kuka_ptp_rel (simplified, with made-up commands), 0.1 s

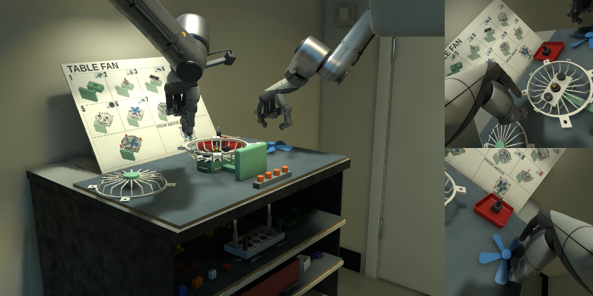R joints 73 57 -118 98 12 -33 109, 662 -262 72, 0 0 -100, 99 13 0, 26, tips 15 21 122, 17 80 124, 7 47 80, -11 44 71. L joints 82 42 -116 108 21 -46 106, 629 59 125, 1 0 -100, -94 33 -1, 14, tips 15 -30 134, 17 -72 135, 7 -47 74, -11 -43 68. Torso joints 833. Camera -245 675 346, 75 -62 -25, -64 -77 -2

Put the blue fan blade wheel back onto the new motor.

R: PTP_REL {A1 -0.33, A2 -0.13, A3 0.13, A4 -0.31, A5 -0.25, A6 0.10, A7 0.10}
R: GRIP(26.4)
R: SET_thumb({thumb_x 0.6, thumb_y 1.1, thumb_z -0.2})
L: PTP_REL {A1 -0.82, A2 2.18, A3 -0.25, A4 0.45, A5 -0.55, A6 -0.94, A7 1.78}
L: GRIP(13.4)
SET_torso({t1 2.3})
